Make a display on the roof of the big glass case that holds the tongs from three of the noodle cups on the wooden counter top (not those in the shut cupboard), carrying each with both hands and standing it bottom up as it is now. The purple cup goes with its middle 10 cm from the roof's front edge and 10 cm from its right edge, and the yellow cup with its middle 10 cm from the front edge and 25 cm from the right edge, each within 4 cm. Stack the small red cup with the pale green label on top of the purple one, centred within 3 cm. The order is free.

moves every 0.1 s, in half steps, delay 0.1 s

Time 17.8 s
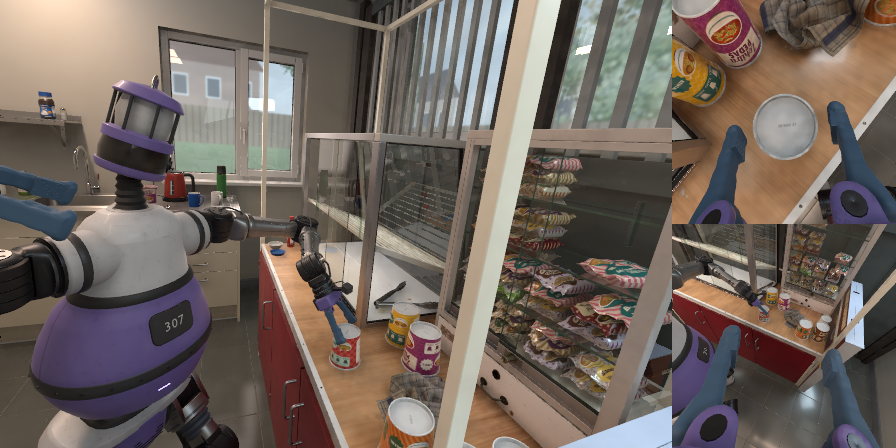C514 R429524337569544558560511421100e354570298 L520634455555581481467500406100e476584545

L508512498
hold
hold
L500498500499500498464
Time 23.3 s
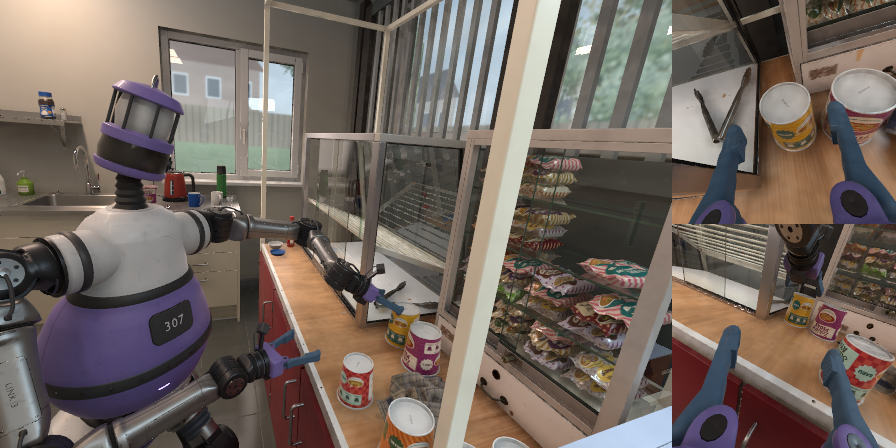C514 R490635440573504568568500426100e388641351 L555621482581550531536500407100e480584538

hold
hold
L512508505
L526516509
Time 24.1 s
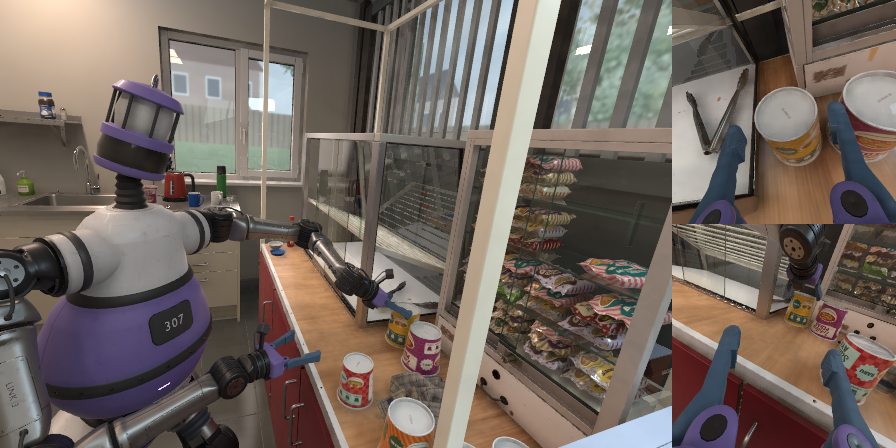C514 R490635440574504568568500426100e388641352 L564627485581550531536500407100e480586537

L530520510
L526516509
L519510507
L512506505
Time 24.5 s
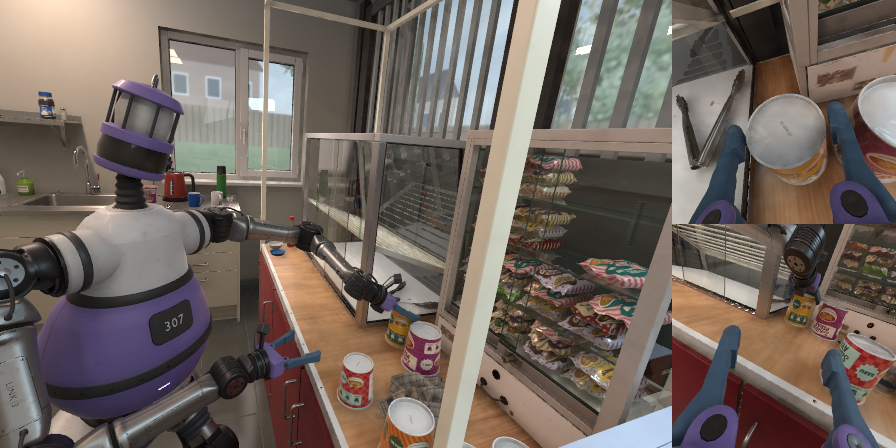C514 R490635440574504568568500426100e388641352 L570631487581550531536500407100e481587535

hold
hold
L499500498500500500478
L500500500
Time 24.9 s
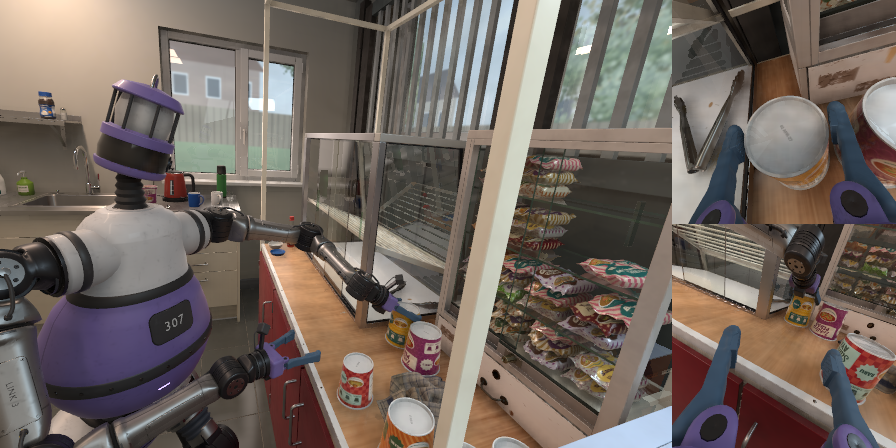C514 R490635440574504568568500426100e388641352 L571631487581550531536500407100e481588535

hold
hold
hold
hold
L491502498
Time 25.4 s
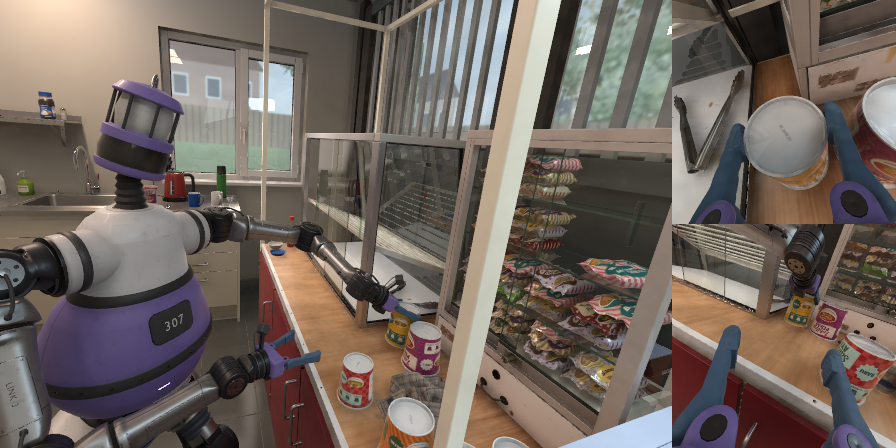C514 R490635440574504568568500426100e388641352 L571631487581550531536500407091e481588535

L480504497
L469504494
L460504493
L451504487
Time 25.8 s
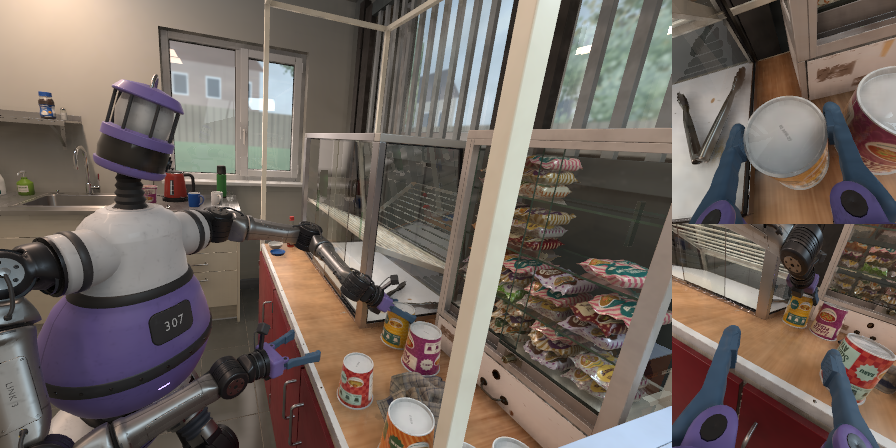C514 R490635440574504568568500426100e388641352 L566631486581550531535500406091e480588536

L443504481
L435504477e497500505
L435504475e499496504
L445504476500508500500e495500510
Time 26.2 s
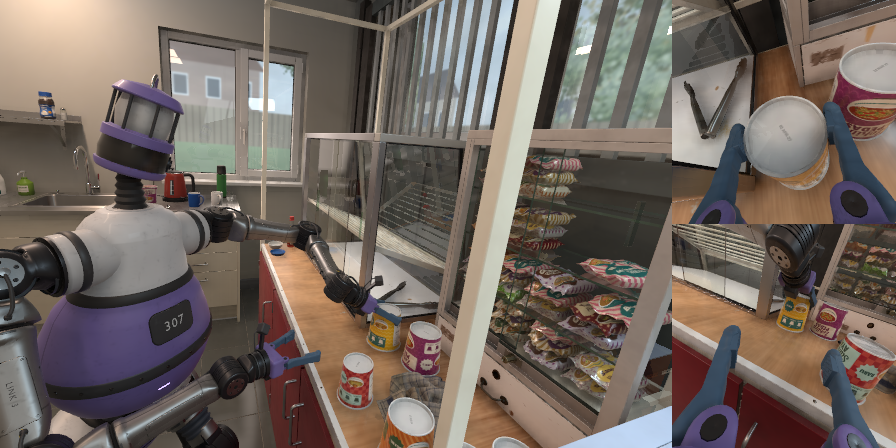C514 R490635440574504568568500426100e388641352 L553631482581550531535500406091e479588538

L459504481498518501500
L466504485498524501500
L468504482500526500500
L470504482500526500500
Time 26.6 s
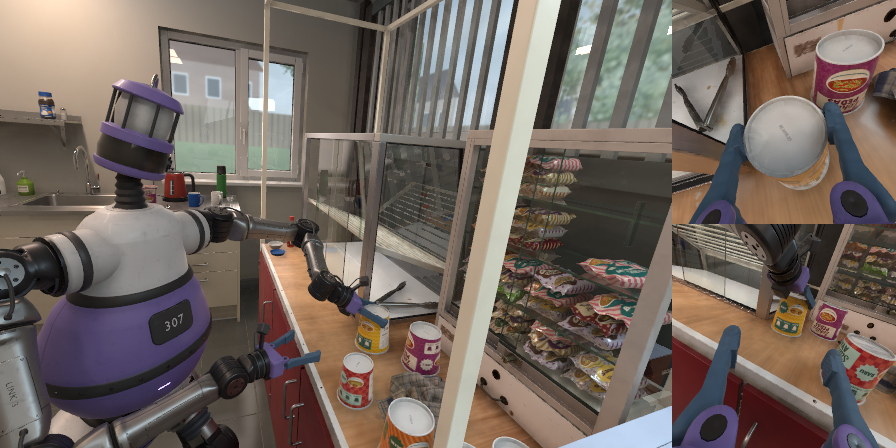C514 R490635440574504568568500426100e388640352 L544631477585550519521500402091e477587542

L470504484498526501500
L468504484498526501500
R502500501 L468504482500526500500
R513508511 L470504482500526500500
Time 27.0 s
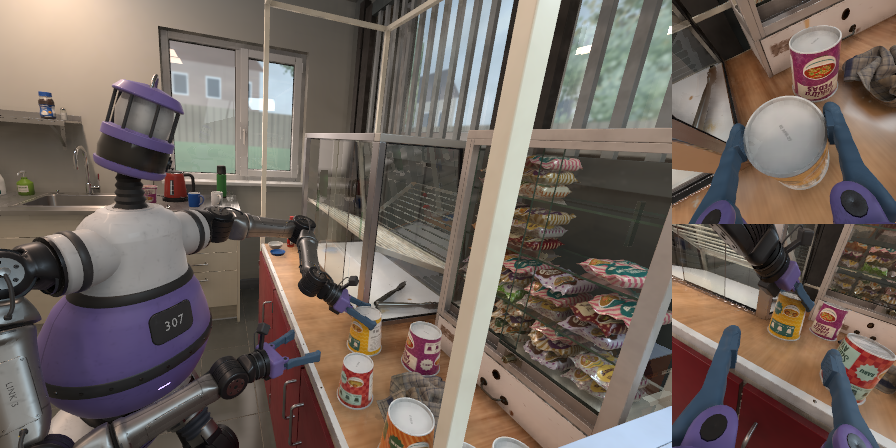C514 R490635440574504568568500426100e388640352 L537631474587550502502500400091e473586548

R527516521500498500500 L470504484498526501500
R538522531 L468504484498526501500
R546526539500498500500 L468504482500526500500
R556524551500496500500 L468504484500524500500
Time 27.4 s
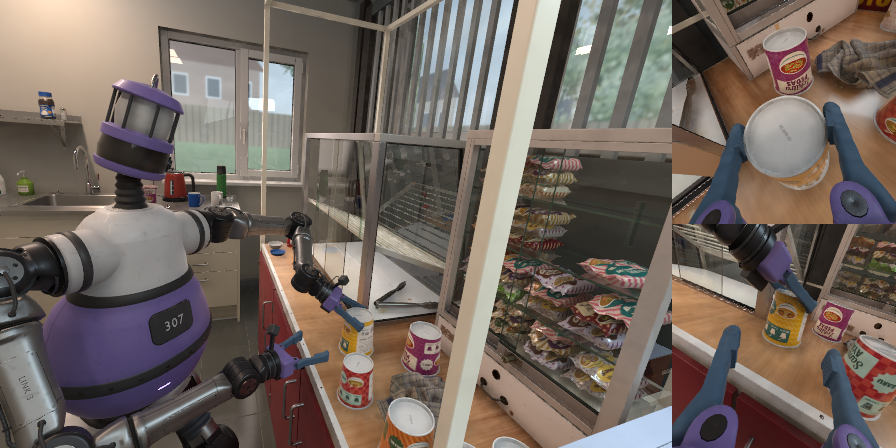C514 R497639446573503569569500427100e395638355 L531631470585550484482500402091e469584554

R565522558 L471504485498524501500
R562516557500498500500 L474504489498520501500
R552508552 L479504491500516500500
R543504540 L483504492501514502500
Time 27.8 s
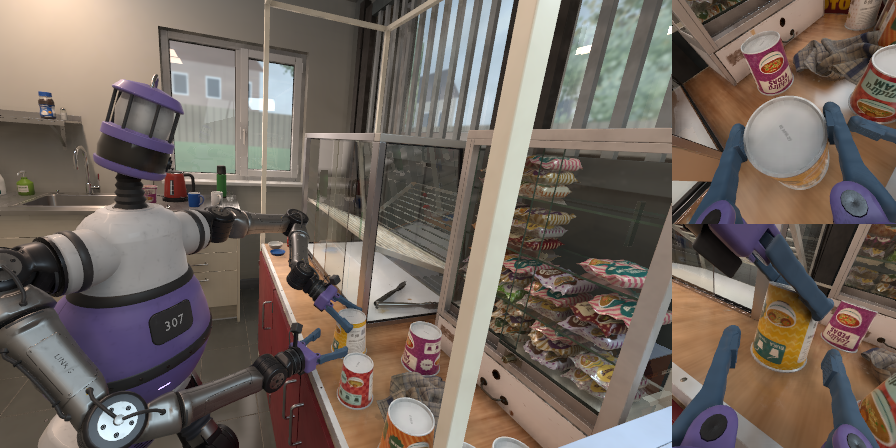C514 R510643458571502570570500429100e411629365 L525631467582550471466500406091e465582558

R535502534499500502500 L488504495499510502500
R526500524 L493504498
R516500514
R508502506
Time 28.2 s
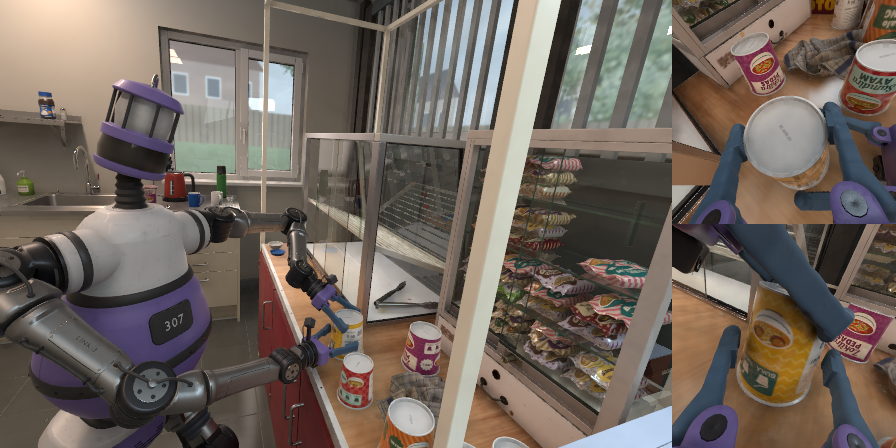C514 R517643465571503570570500429100e419621374 L523631466580550466461500408091e463581560

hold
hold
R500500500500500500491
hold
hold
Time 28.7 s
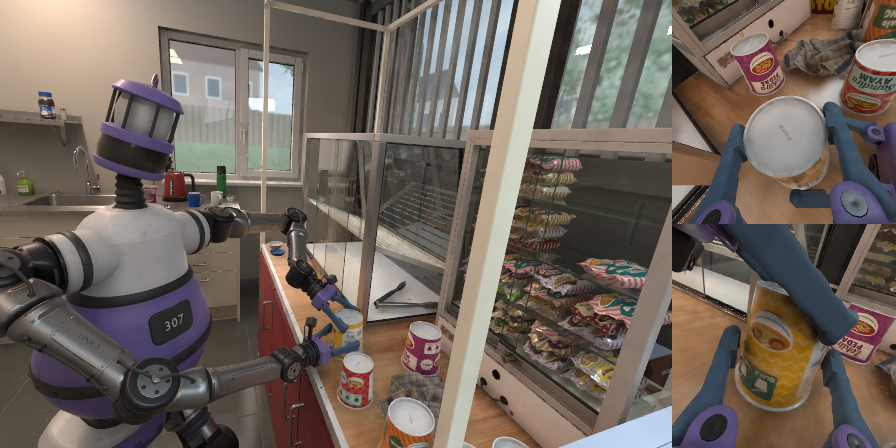C514 R518643465571504570570500429100e420620376 L523631466580550466460500408091e463581560

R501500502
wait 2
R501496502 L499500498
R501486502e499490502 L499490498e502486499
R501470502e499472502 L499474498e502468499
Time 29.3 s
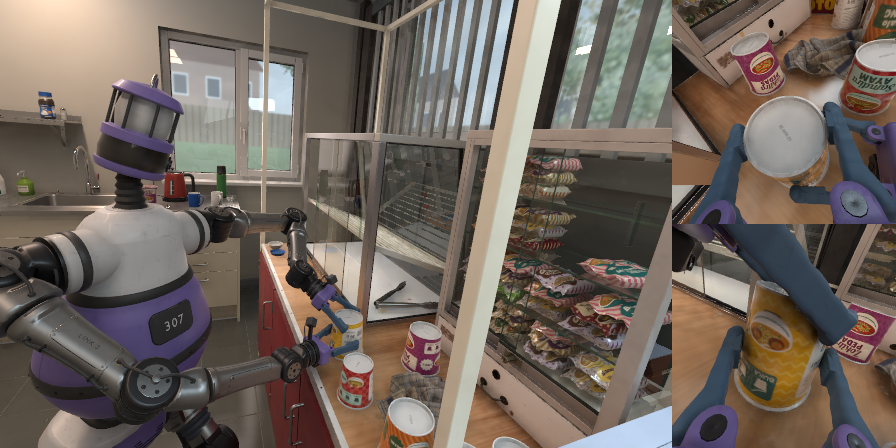C514 R518643465571504570570500429093e420620376 L523631466580550466461500408091e463581560

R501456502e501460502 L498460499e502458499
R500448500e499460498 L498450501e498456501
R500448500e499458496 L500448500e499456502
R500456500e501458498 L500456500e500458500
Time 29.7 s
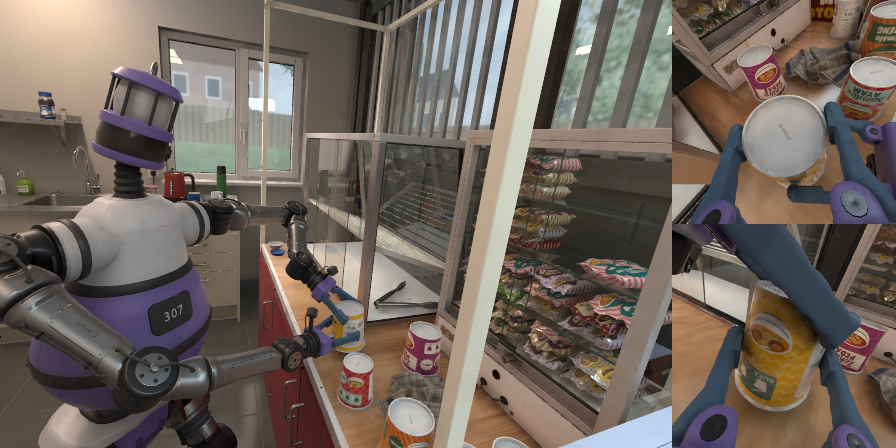C514 R518634465571504570570500429093e420612376 L523623466579550466461499408094e463573560

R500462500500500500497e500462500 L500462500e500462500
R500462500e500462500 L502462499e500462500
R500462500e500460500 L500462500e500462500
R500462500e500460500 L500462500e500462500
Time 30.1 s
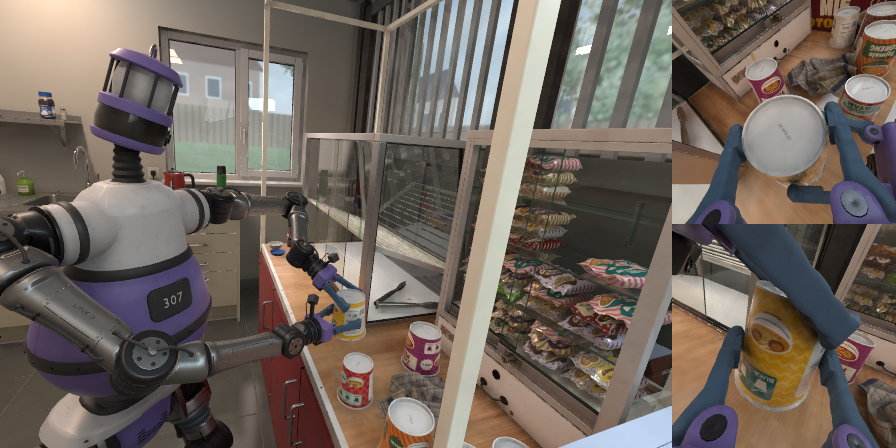C514 R518625465571504570570500429092e420603375 L523613466579550466461499408094e463564560

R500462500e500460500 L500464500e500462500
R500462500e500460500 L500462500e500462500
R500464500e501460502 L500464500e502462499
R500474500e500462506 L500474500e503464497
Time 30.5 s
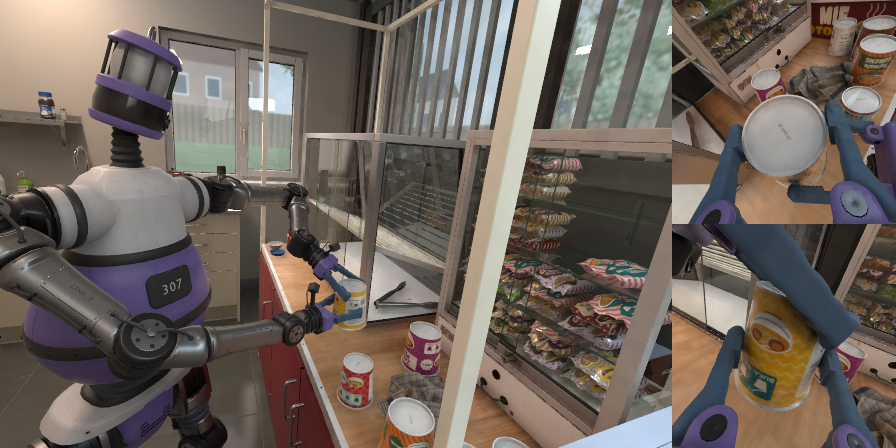C514 R518616465571504570570500429092e420594375 L523605466579550466461499408093e463555560

R500488500e499478504 L500488500
Re500494500
hold
hold
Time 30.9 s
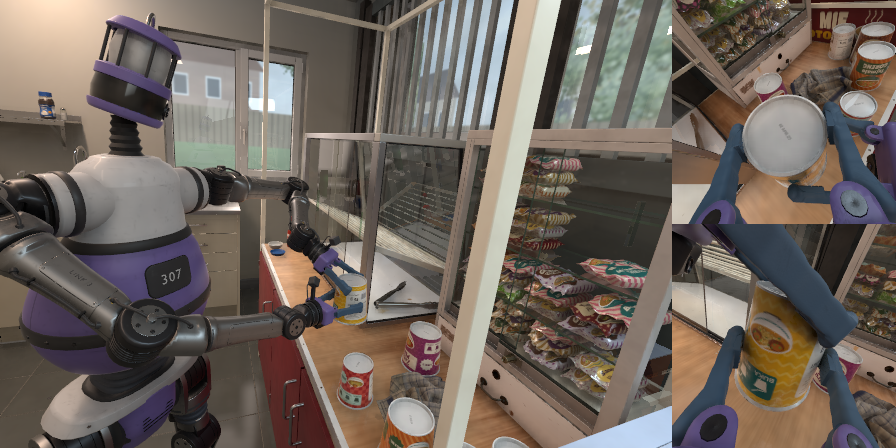C514 R518613465571504570570500429092e420589376 L523601466579550466461499408091e463550560

hold
R499488498 L501488498
R501476496 L503476495
R502462491 L502462491
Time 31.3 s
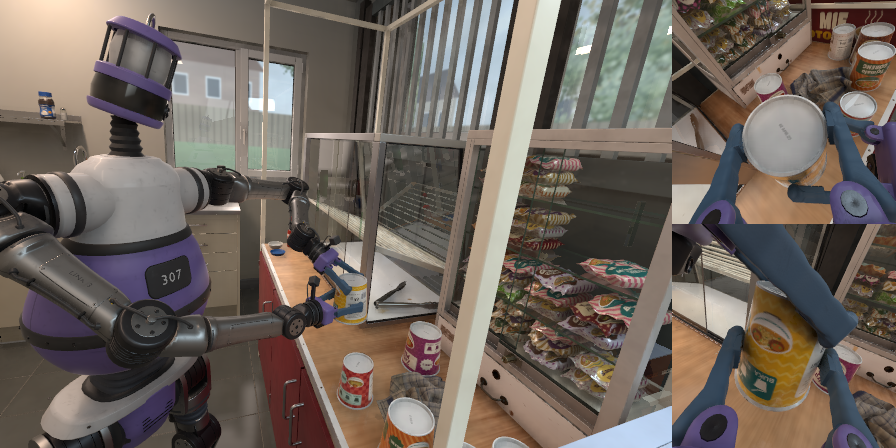C514 R518612465571504570570500429092e420589375 L523600465579550466461499408091e463550560

R502450491 L501450489
R502438491 L502438491
R502428491 L502428491
R500420492500498500500 L500418492499498498500
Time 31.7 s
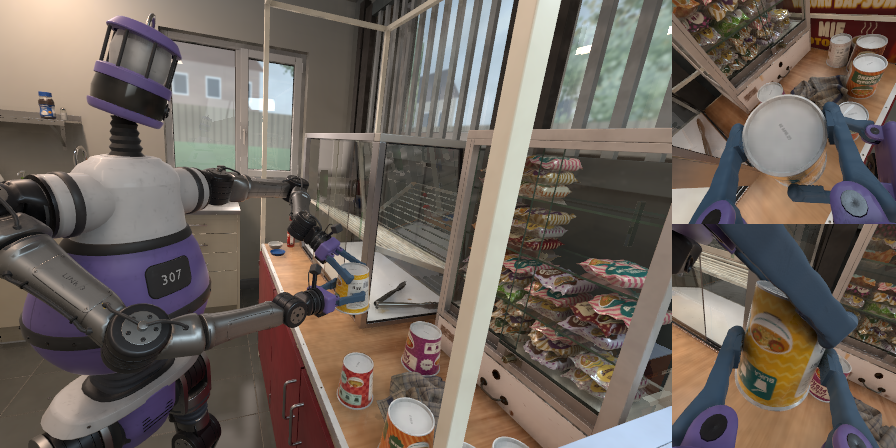C514 R519601463571504570570500429092e420589371 L523590464579551466461500408091e463548560

R498414494 L500414494
R498412494 L499412496
R498412499e509484495 L498412499
R496412499 L498412499
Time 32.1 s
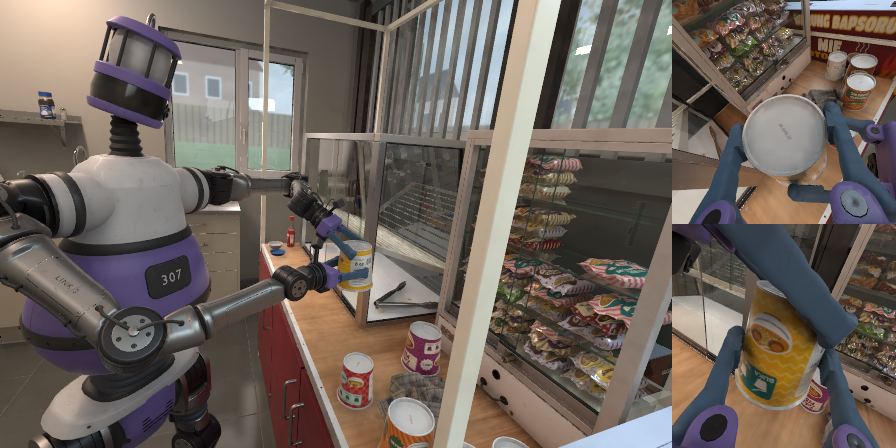C514 R518582462571504571571500429092e420588369 L523571462580551467461500408091e464544560

R496412501502498499500 L498412499
R497412503 L496412501
R495412504 L497412503
R493414506 L495412504e507472490
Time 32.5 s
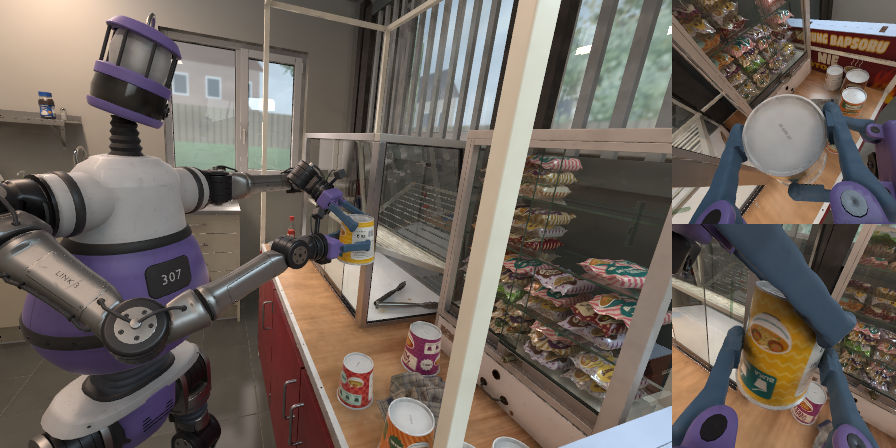C514 R518563462570504571571500430092e424583369 L522551462580551467462500408091e465539558

R493414506e521460502 L495412505
R493412506 L495412505499498498500
R496412507 L498412507
R495414510 L496414509
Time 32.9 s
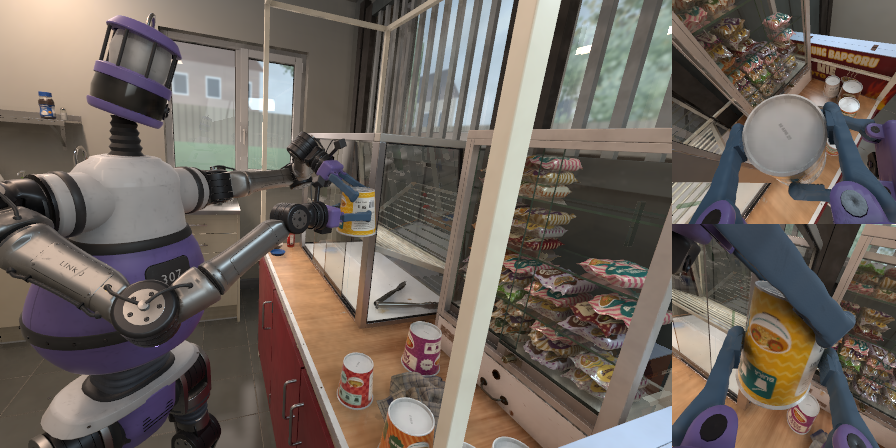C514 R516543463570504571571500430092e428575371 L521531464580550467462500408091e468533556

R493414512e523436500 L496414509
R493414512e523422491 L495412510
R493414512499498498500e519418493 L495414510
R496414514e514418498 L497414511498498499500
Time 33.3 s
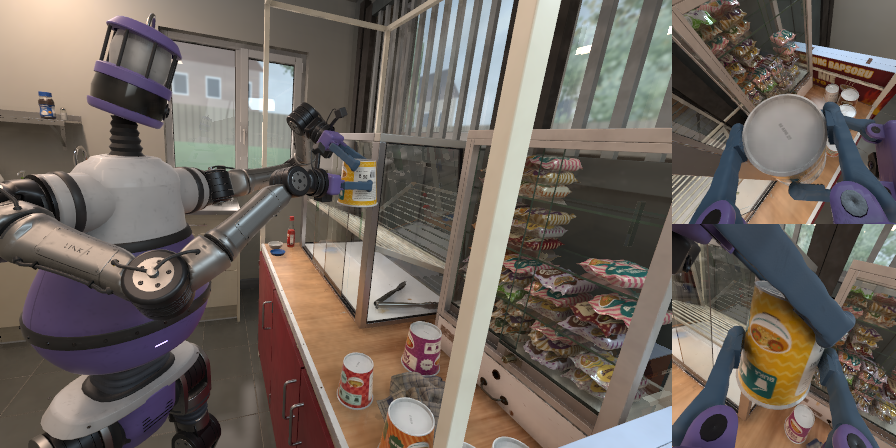C514 R515523465570504571571500430091e433561371 L520512466580551467462500408091e470527552

R496414516500498500500e511412503 L498414515
R495414518e506408507 L497414518
R495414520e501404510 L497414518
R496416522e494410514 L497414520
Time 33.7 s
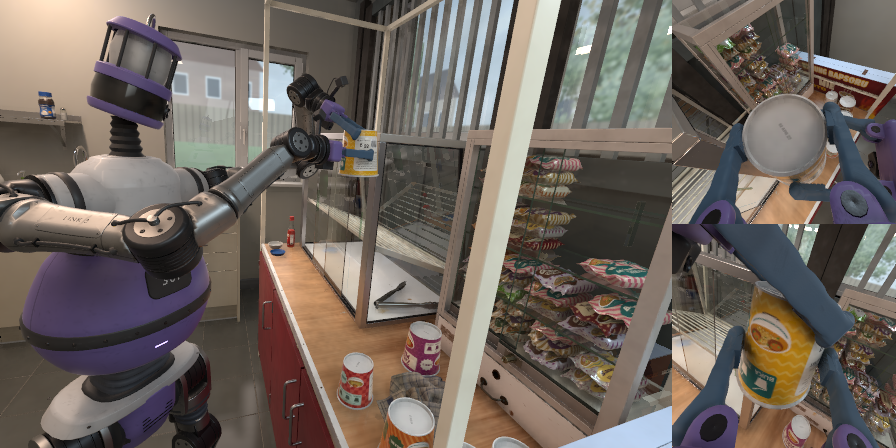C514 R514504469569504572572500431091e436541372 L519493469580550467462500407091e472519547

R496418524e490416524 L498416521
R501422527500498500500e484414530 L501420525
R504430530e479420537 L504428528499496498500
R506442529e482442547 L506442529
